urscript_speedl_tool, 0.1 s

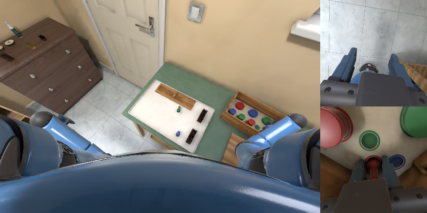R 661 789 209, 1 100 0, 98 -1 21, 34. L -550 700 223, -25 95 17, 57 0 82, 66. Base. Camera 817, 0 89 46, 100 0 0

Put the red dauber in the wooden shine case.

speedl(in_tool([-0.004, 0.001, -0.077, 0.00, 0.00, 0.00]), a=5) # right
rq_move(149) # right
speedl(in_tool([0.000, 0.000, 0.000, 0.00, 0.00, 0.00]), a=5) # left
rq_move(77) # left
set_base([0.000, 0.000, 0.00])
